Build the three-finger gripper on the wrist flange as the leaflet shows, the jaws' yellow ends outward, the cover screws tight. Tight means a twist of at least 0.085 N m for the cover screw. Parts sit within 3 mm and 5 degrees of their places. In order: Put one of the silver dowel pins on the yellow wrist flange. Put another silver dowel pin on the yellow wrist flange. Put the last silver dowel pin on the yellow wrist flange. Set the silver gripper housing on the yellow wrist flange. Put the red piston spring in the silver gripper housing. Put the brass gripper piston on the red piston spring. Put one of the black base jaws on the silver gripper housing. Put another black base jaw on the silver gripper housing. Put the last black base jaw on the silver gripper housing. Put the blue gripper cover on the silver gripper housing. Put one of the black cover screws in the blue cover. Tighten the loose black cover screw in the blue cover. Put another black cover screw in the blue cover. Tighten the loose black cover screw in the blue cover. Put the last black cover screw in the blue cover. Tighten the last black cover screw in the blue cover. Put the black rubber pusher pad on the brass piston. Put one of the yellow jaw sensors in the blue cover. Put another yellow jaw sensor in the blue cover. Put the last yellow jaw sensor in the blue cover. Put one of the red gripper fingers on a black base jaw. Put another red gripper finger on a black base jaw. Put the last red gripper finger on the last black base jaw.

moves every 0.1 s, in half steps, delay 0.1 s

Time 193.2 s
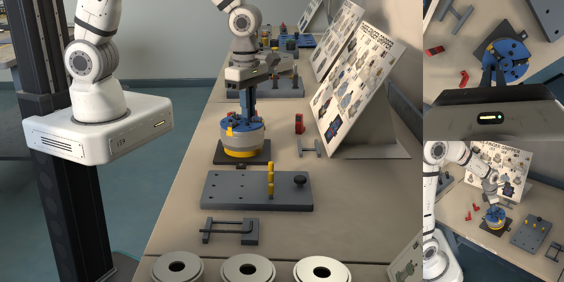C523 R519591515502600499423501436009e457464533

R498502500502610500500
R498502500502610500500
R498502500502612500500
R498502500502612500500
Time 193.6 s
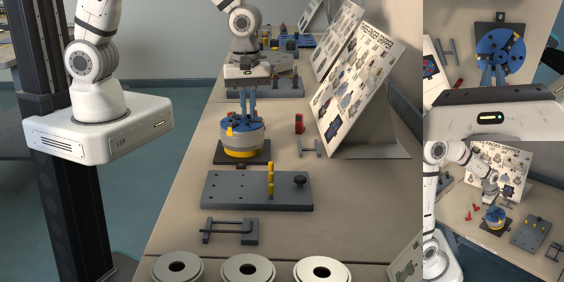C523 R518591515502600500401502511009e457464533

R498502500502610500500
R498500500502610500500
R498500500502610500500
R498500500500606502500
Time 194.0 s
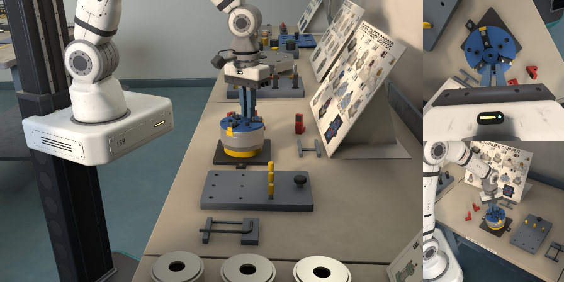C523 R518591515502600500439501579009e457464533

R500500500500590502500
R500500500500568500510
R500500500500538500504
R500500500500514500500
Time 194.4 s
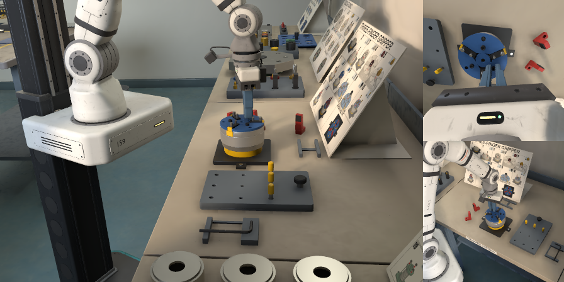C523 R518591515501600499499501600009e457464533

R500500500
hold
hold
hold
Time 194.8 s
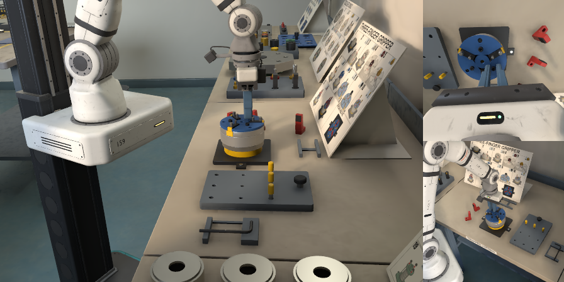C523 R518592515501600499505501600013e457464533

hold
R500498500500484500500
R500498500500464500500
R500498500500434500500
R500498500500408500500
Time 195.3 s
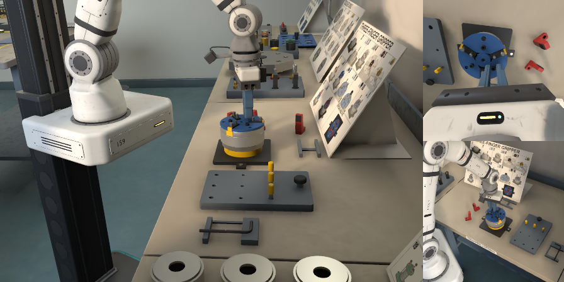C523 R518591515501600499487501599013e457464533

R500500500500396500500
R500500500500392500500
R500500500498392500500
R500500500498392500500
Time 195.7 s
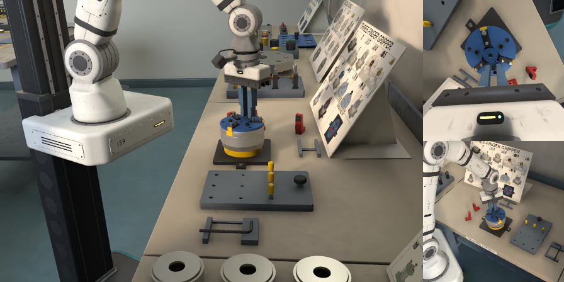C523 R518591515501600500423501564013e457464533

R500500502498392500500
R500500500500392502500
R500498500500392502500
R500500500498392500500
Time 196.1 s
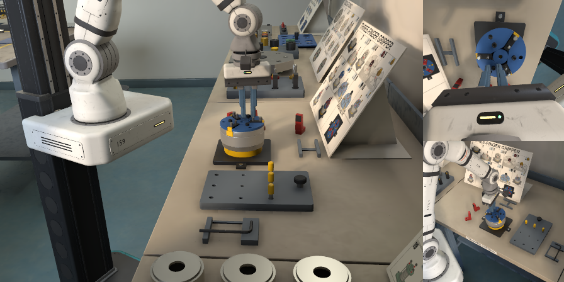C523 R518591516501600500400501491013e457464533

R500500500498392500500
R498500500500392500500
R500500500500392500500
R500500500498392500500
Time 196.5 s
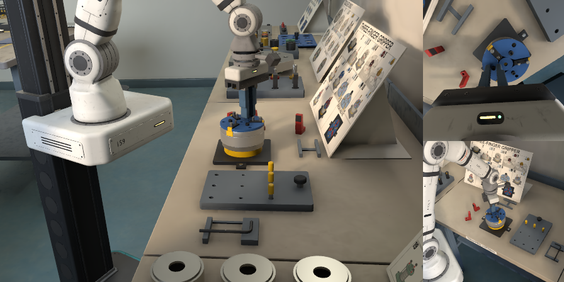C523 R518591516501600500436501423013e457464533

R500498500498392500500
R500498500498392502500
R500500500498392502500
R500500500500392500500
